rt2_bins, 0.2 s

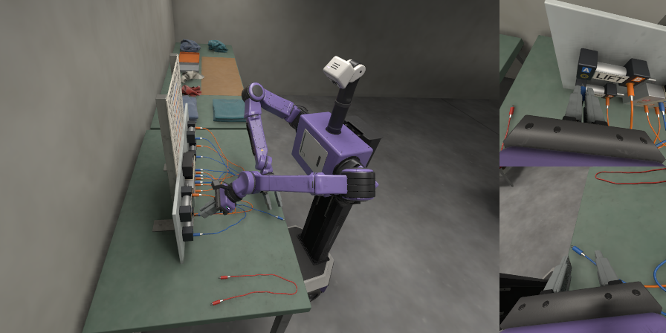R 317 78 52, -6 74 -67, 100 8 0, 45. L 664 169 221, 73 -15 -67, -20 -98 0, 11. Base. Camera 771 780 954, -31 -71 -64, -94 33 8

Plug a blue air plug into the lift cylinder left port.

0 128 128 128 128 128 128 132 136 127 128 128 128 128 255 128 128 128
